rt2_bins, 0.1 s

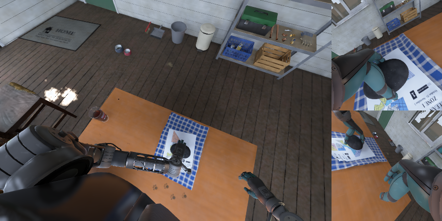R 352 -373 201, 0 -1 -100, 62 79 -1, 36, tips 15 21 124, 21 72 125, 4 72 126, -13 72 122. L 299 -29 61, 3 -10 -99, -94 -34 1, 84, tips 15 5 124, 22 -95 125, 4 -94 125, -12 -92 121. Base. Camera 204 34 925, 29 22 -93, 61 -79 0

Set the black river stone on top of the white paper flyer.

0 128 128 128 128 128 128 160 128 128 128 128 128 128 128 128 128 128 128 128 128 128 128 128 128 128 71 128 128 128 128 128 128 128 128 128 128 128 128 128 128 128
